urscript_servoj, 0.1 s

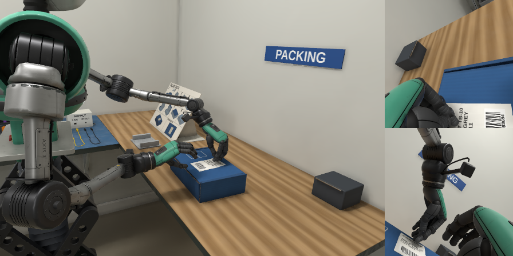R joints -10 23 -43 109 -92 -47 101, 433 -72 126, 84 0 -54, 54 -1 84, 33, tips 14 20 125, 21 69 126, 4 68 126, -13 69 122, -27 71 109. L joints 59 14 -69 65 63 -50 -12, 559 -48 98, 0 0 -100, -57 82 0, 0, tips 12 -57 119, 19 -45 123, 3 -51 125, -12 -51 122, -28 -53 110. Torso joints 371. Base. Camera 50 -884 524, 42 86 -30, 90 -43 4
servoj([-0.1704, 0.4045, -0.7473, 1.9053, -1.6058, -0.8267, 1.7652]) # right
rq_move(167) # right
set_thumb([0.014, 0.020, 0.125]) # right
set_index([0.021, 0.069, 0.126]) # right
set_middle([0.004, 0.068, 0.126]) # right
set_ring([-0.013, 0.069, 0.122]) # right
set_little([-0.027, 0.071, 0.109]) # right
servoj([1.0255, 0.2422, -1.2039, 1.1347, 1.1034, -0.8797, -0.2018]) # left
rq_move(255) # left
set_thumb([0.012, -0.057, 0.119]) # left
set_index([0.019, -0.045, 0.123]) # left
set_middle([0.003, -0.051, 0.125]) # left
set_ring([-0.012, -0.051, 0.122]) # left
set_little([-0.028, -0.053, 0.110]) # left
set_torso([0.371])
set_base([0.000, 0.000, 0.0000])

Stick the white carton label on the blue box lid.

servoj([-0.2464, 0.5327, -0.6689, 2.0394, -1.5437, -0.8077, 1.7672]) # right
rq_move(160) # right
set_thumb([0.015, 0.022, 0.125]) # right
set_index([0.021, 0.072, 0.126]) # right
set_middle([0.004, 0.071, 0.126]) # right
set_ring([-0.013, 0.072, 0.122]) # right
set_little([-0.027, 0.074, 0.109]) # right
servoj([0.9994, 0.3088, -1.2295, 1.2783, 1.0531, -0.8881, -0.1018]) # left
set_thumb([0.017, -0.069, 0.112]) # left
set_index([0.020, -0.036, 0.119]) # left
set_middle([0.005, -0.043, 0.121]) # left
set_base([0.000, 0.000, -0.0001])
